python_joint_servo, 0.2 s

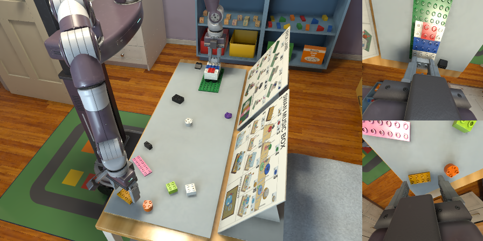R joints 55 62 33 63 0 22 -124, 308 -544 55, 0 0 -100, 94 -35 0, 78. L joints 5 48 36 80 0 16 -94, 447 223 102, -1 0 -100, -100 -2 1, 31. Torso joints 821. Base. Camera 674 -967 873, -24 67 -70, 96 28 -6
right.servo_j([0.963, 1.080, 0.570, 1.100, -0.006, 0.387, -2.171])
right.gripper.move(0.078)
left.servo_j([0.091, 0.840, 0.630, 1.390, 0.006, 0.288, -1.647])
left.gripper.move(0.031)
torso.move(0.821)
base.move(0.000, 0.000, 0.000)

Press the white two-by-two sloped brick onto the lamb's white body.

left.servo_j([0.090, 0.840, 0.630, 1.390, 0.005, 0.287, -1.645])
left.gripper.move(0.020)
